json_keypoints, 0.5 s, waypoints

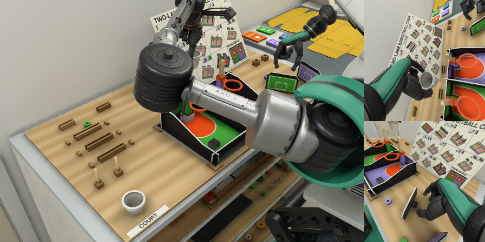R 424 -335 93, -21 40 -89, 89 45 0, 27, tips 15 17 124, 15 76 125, 7 44 74, -10 40 66, -21 39 60. L 551 25 227, 8 7 -99, -62 79 1, 33, tips 15 -14 124, 15 -80 125, 6 -44 65, -10 -41 57, -22 -41 52. Base. Camera -109 700 707, 57 -54 -62, -69 -72 0
{"right": {"points": [448.3, -383.2, 199.7, 402.5, -345.5, 92.8, 444.8, -324.0, 92.8], "thumb": [14.7, 17.4, 124.4], "index": [15.0, 76.1, 125.3], "middle": [6.6, 43.6, 73.8], "ring": [-9.6, 40.0, 65.9], "little": [-21.2, 39.0, 59.6]}, "left": {"points": [540.7, 16.7, 346.5, 534.1, 46.3, 227.3, 567.0, 4.4, 227.0], "thumb": [15.3, -14.0, 124.2], "index": [15.2, -80.2, 125.5], "middle": [6.2, -44.3, 64.6], "ring": [-10.3, -41.5, 57.4], "little": [-21.6, -40.7, 52.3]}, "base": [0.0, 0.0, 0.000]}

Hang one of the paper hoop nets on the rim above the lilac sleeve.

{"right": {"points": [448.2, -383.3, 199.9, 402.3, -345.6, 93.0, 444.9, -324.0, 93.0], "thumb": [14.8, 16.7, 124.4], "index": [15.0, 75.9, 125.2], "middle": [6.6, 43.6, 73.9], "ring": [-9.7, 40.0, 66.0], "little": [-20.7, 39.1, 59.2]}, "left": {"points": [479.7, -12.8, 347.0, 490.2, 8.2, 227.8, 494.2, -29.5, 227.5], "thumb": [15.9, -21.5, 123.4], "index": [15.8, -73.1, 124.8], "middle": [6.2, -44.3, 64.5], "ring": [-10.0, -41.3, 57.4], "little": [-21.2, -40.6, 52.9]}, "base": [0.1, 0.1, 0.000]}
